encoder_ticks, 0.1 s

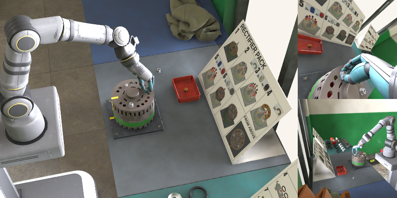R joints -9 11 4 109 -45 52 91, 495 8 131, 0 0 -100, 61 -79 0, 5, tips 11 30 105, 20 47 105, 5 48 105. Torso joints 495. Base. Camera 315 -1001 1279, 12 64 -76, 98 -21 -2
1943,2175,2094,3288,1539,2638,3086,5,11,30,105,20,47,105,5,48,105,495,0,0,2048

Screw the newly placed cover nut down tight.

1911,2246,2085,3195,1566,2786,3237,2,13,31,104,20,45,105,5,47,105,495,0,0,2048
